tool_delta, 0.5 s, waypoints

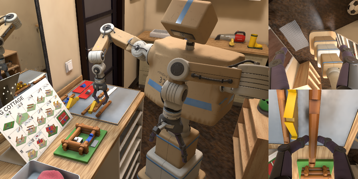R -190 751 1204, 1 100 0, 95 -1 -31, 16, tips 0 -17 145, 0 16 146. L 138 568 605, 0 100 0, -72 0 69, 126, tips 0 75 146, 0 -74 147. Base. Camera 841, 1 48 88, 100 -3 0

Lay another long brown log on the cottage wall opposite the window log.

R329459486500500498485t500512495i500481492 L500500500500500500500 B500500500
